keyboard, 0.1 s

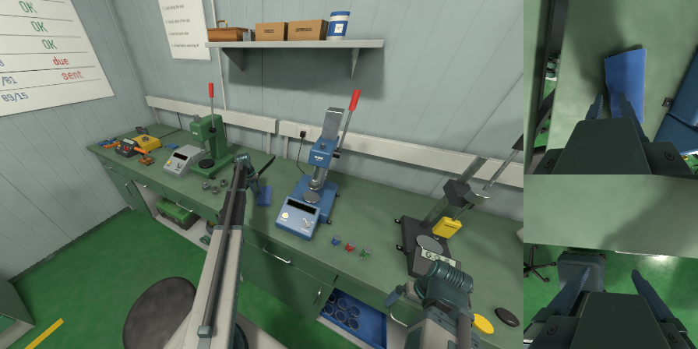R 478 715 204, 0 100 0, 87 0 -49, 80. L -24 705 777, 30 95 -3, 94 -30 -12, 30. Camera 730, 0 59 81, 100 0 0

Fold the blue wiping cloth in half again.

L> a2 r3 w1 l2 z4
